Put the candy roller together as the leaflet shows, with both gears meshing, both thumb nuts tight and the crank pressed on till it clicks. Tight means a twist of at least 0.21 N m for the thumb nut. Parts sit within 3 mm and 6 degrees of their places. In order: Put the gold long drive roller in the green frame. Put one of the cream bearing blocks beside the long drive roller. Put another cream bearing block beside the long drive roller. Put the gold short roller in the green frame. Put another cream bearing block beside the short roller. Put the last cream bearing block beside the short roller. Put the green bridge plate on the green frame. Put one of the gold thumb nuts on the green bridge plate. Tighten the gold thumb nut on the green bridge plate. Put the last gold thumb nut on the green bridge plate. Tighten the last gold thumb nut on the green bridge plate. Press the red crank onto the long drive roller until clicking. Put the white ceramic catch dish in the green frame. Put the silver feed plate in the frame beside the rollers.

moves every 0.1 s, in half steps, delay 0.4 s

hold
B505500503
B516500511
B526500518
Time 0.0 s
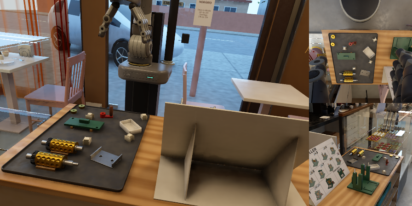C523 R473527479500600500598500481152t500408676i530590678m500590678r470590678e485455577

B526500517
B515500511
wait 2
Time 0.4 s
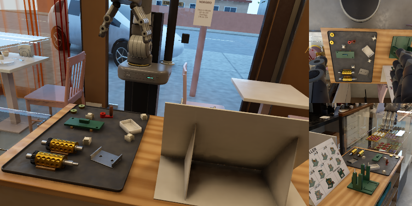C523 R474527474500600500599500483152t500408676i530590678m500590678r470590678e485455574

hold
hold
hold
hold
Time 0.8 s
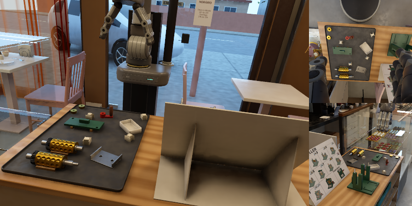C523 R477527469500600500599500486152t500408676i530590678m500590678r470590678e484456566

R493510489500502500500t500506500i500494500m500494500r500494500
R484524473500508500500t500512500i500488500m500488500r500488500
R472546449500518500500i500489500m500489500r500489500
R462564430500528500500t500509499i500490499m500490499r500490499
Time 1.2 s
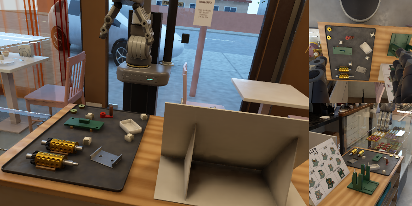C523 R477527468500600500599500486152t500408676i530590678m500590678r470590678e484456567

R455572419500538500500t500507499i500490499m500490499r500490499
R452576416498548499500t500507500i500489500m500489500r500489500
R450576415498554499500t500507500i500488500m500488500r500488500
R452576418497556501500t500507500i500488500m500488500r500487500
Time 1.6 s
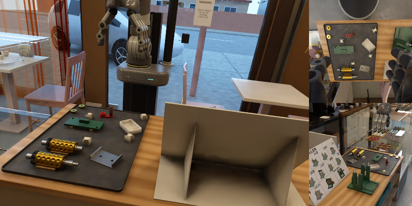C523 R472535460500600500597500476136t500419676i530578679m500578679r470578679e483456560

R450578415497560501500t500508500i500488500m500488500r500488500
R450578415496562500500t500508499i500488500m500488500r500488500
R450578415496562500500t500509499i500488500m500488500r500488500
R451576413497560501500t500510500i500488500m500488500r500488500
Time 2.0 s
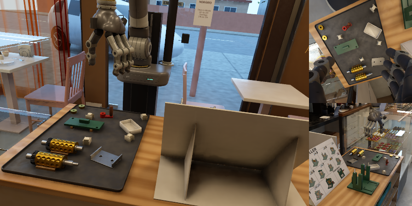C523 R462552442500600502582501442114t500427676i530564678m500564678r470564678e477460539

R452578412497560501500t500511500i500488500m500488500r500488500
R453578414497558501500t500511500i500488500m500488500r500488500
R453578414496554500500t500511500i500489500m500489500r500489500
R454576412496548500500t500511500i500495500m500495500r500495500
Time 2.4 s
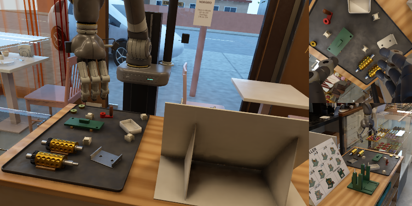C523 R451569423500600501546501411091t500436676i530550678m500550678r470549678e472470517

R452574416497540501500t500512500i500496500m500496500r500496500
R458568424497530501500t500512500
R470550444496518500500t500512500
R481530465t500506499i500495499m500495499r500495499
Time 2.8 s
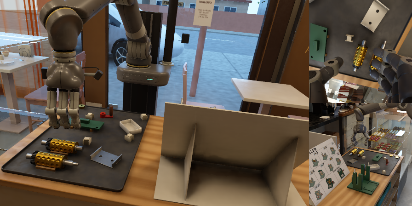C523 R441586404501600501505501400065t500448676i530536678m500536678r470536678e468488497

R491512484t500503500i500499500m500499500r500499500
R498502495497500501500t500506499i500497500m500497500r500498500
Rt500502500i500502500m500502500r500502500
hold
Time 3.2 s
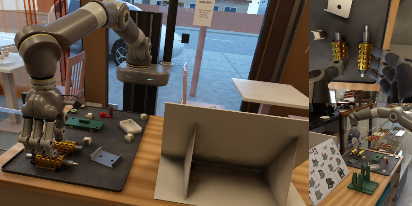C523 R433599390501600501486501401050t500461676i530534678m500534678r470534678e462510482

Ri500502500m500502500
hold
R500504500t500496500i500503500m500503500r500503500
R499514497
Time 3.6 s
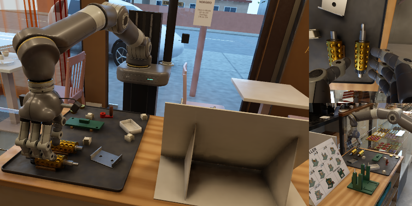C523 R432600388500600500486500401044t500465675i530532678m500532678r470532678e462513481

R499528497
R499538497
R499536497r500501500
R500530500
R500518500
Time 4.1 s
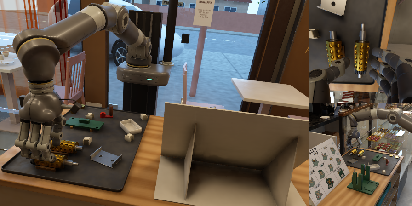C523 R432601388500600500486500401049t500463676i530535678m500535678r470535678e462514481

R500506500
hold
hold
Rt500508500i500492500m500492500r500492500
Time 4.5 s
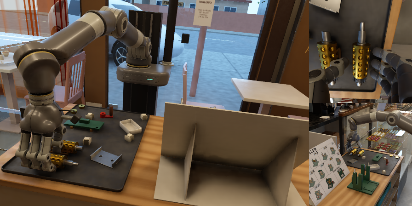C523 R432609388500600500486500401052t500461675i530536678m500536678r470536678e461517479

Rt500511500i500488500m500488500r500489500
Rt500511500i500488500m500488500r500489500
Rt500511500i500490500m500490500r500490500
Rt500506498i500498499m500498499r500498499
Rt500517494i500493497m500492497r500493497
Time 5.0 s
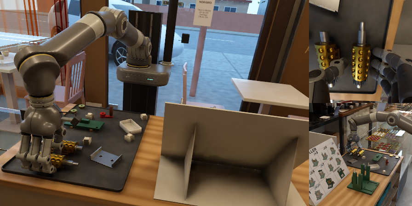C523 R432610388500600500486500401049t500462676i530535678m500535678r470535678e461517479

Rt500528488i500486495m500486495r500487495
R502498501i500485495m500485495r500486495
R502494501t500529488i500482495m500482495r500483495
R502488501m500482494
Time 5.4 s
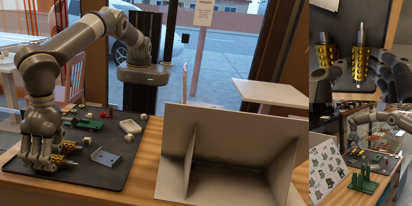C523 R432610388500600500486500401036t500469677i530527679m500528679r470528679e461517479

R502478501
R506462502500496500500
R523432513500482500500
R550414525500466500500
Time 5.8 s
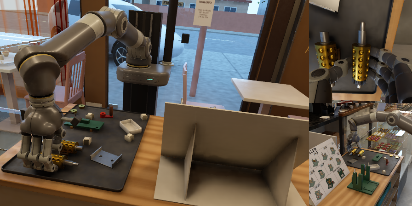C523 R432610388500600500485500401034t500471675i530528678m500528678r470528678e461517479

R582418539499448502500
R601440550499434502500
R610456554502424501500
R608458555502416501500
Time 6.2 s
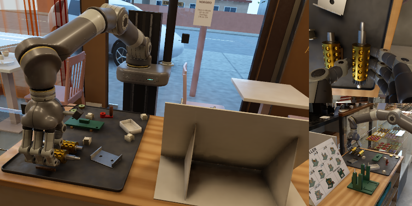C523 R434604389501600500492500400033t500471675i530527678m500528678r470528678e462512481

R602460553503414499500
R598460552503414499500
R596464546503414499500
R595464544502414501500
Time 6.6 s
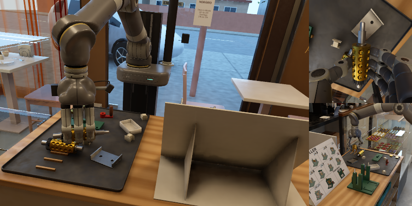C523 R455591399499600499539500408033t500471675i530527678m500527678r470528678e471492492

R590464544502414501500
R590464546503414499500
R590466546503414499500
R592466545501414498500
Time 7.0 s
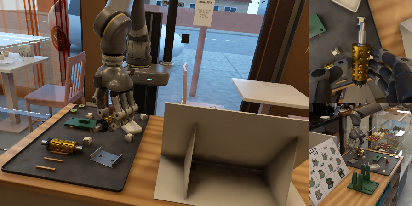C523 R477584410500600500588500452033t500471675i530527678m500527678r470528678e476480503

R596466546501414498500
R597464549500416500500
R603462551500416500500
R606460552502418501500
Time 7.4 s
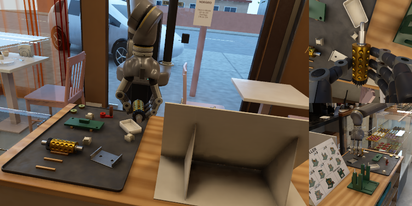C523 R497577420499600500599501517033t500471675i530527678m500527678r470528678e479474511

R610460554502426501500
R608466553501434498500
R596490551501448498500
R576518541503466499500
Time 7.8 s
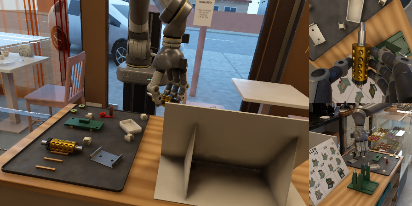C523 R519571430499600499567501575033t500471675i530527678m500527678r470528678e483469517

R543534522503484499500
R513532505
R497516501
R496500500498500499500
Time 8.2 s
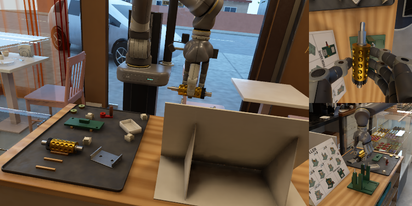C523 R542566442499600500522501598033t500471675i530527678m500527678r470528678e488468520

hold
hold
hold
hold
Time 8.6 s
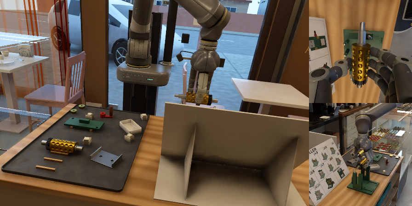C523 R548573445499600501514499599033t500471675i530527678m500527678r470528678e490470516

R502520501501500498500
R503544499
R500546500
R499530502
R499528504
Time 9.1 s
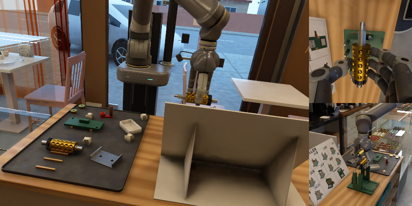C523 R548573445499600500514500599033t500471675i530527678m500527678r470528678e490470517

R499536502
R499542502
R499540502
R499538502
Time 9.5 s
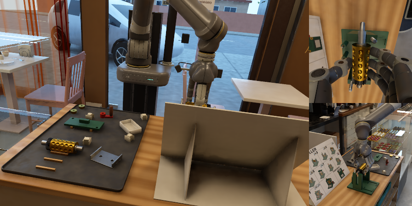C523 R548583445500600501514499599033t500471675i530527678m500527678r470528678e490472513

R499536502
R499532502
R499524502
R499510502
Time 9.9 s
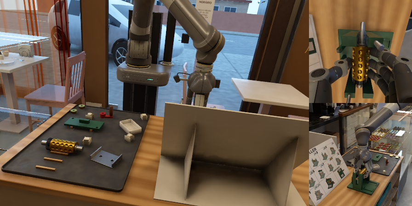C523 R548594445500600501514499599033t500471675i530527678m500527678r470527678e491475509

hold
hold
R500494500
Ri500482494
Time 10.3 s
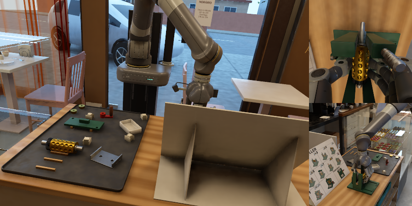C523 R548602445500600500514500599033t500471675i530527678m500527678r470527678e492479505

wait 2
R499502502t500518494i500489496m500489497r500490497
R501502503t500503500i500498500m500498500r500498500
Rt500499500i500501500m500501500r500501500
R501498503t500498500i500503500m500503500r500503500
R499482502t500497500i500504500m500504500r500504500
